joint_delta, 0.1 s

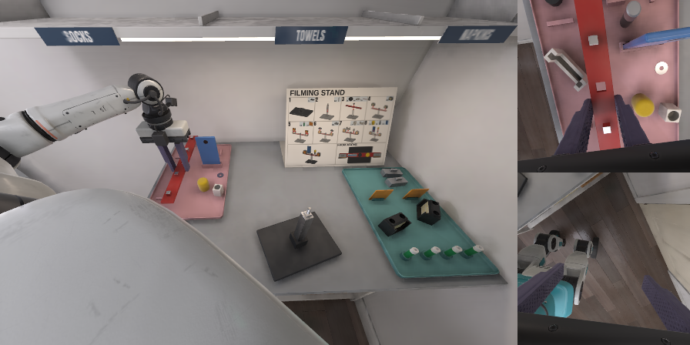R joints 119 65 -90 126 -55 108 65, 281 -263 1108, -17 0 -98, 2 -100 0, 128. L joints 118 102 -114 107 -95 95 -133, 310 537 945, 0 0 -100, 65 -76 0, 36. Torso joints 387. Base. Head 38 45. Camera 134 50 1358, 56 44 -71, 62 -79 0

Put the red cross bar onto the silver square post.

R500501500501500500500500 L495537519555491516514465 B500500500
